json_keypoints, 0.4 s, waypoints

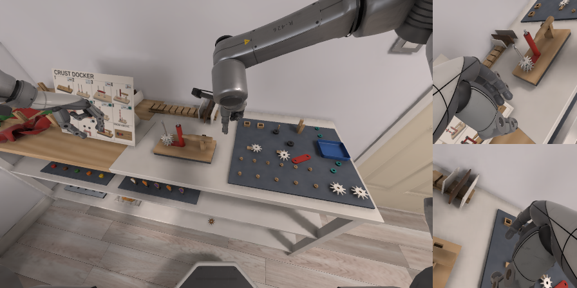R 580 -42 174, 4 5 -100, 92 -38 2, 39, tips 13 13 130, 16 88 131, 7 47 80, -11 43 71. L 511 406 204, 0 0 -100, -78 62 0, 30, tips 15 -28 135, 26 -74 136, 7 -74 135, -11 -44 71. Base. Head 0 46. Camera 136 2 530, 70 0 -72, 0 -100 0
{"right": {"points": [575.1, -48.3, 294.0, 553.1, -30.5, 173.7, 607.4, -53.1, 174.8], "thumb": [12.8, 12.8, 129.9], "index": [16.1, 88.5, 131.3], "middle": [6.7, 47.2, 79.7], "ring": [-10.7, 43.4, 70.8]}, "left": {"points": [510.7, 406.7, 323.7, 491.4, 421.7, 203.6, 530.4, 390.6, 203.8], "thumb": [14.7, -27.6, 134.7], "index": [25.5, -73.7, 135.9], "middle": [6.7, -73.5, 135.4], "ring": [-10.9, -43.7, 71.0]}, "base": [0.0, 0.0, 0.000], "head": [0.002, 0.797]}

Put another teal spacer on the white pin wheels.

{"right": {"points": [552.6, -163.1, 284.2, 530.5, -147.0, 164.3, 580.0, -170.0, 164.5], "thumb": [14.3, 17.2, 123.2], "index": [16.1, 84.2, 125.2], "middle": [6.6, 47.2, 80.0], "ring": [-10.7, 43.4, 72.1]}, "left": {"points": [510.7, 406.8, 323.6, 491.4, 422.0, 203.5, 530.3, 390.9, 203.7], "thumb": [14.9, -27.6, 134.7], "ring": [-10.9, -43.8, 71.0]}, "base": [0.1, 0.2, 0.000], "head": [0.003, 0.797]}
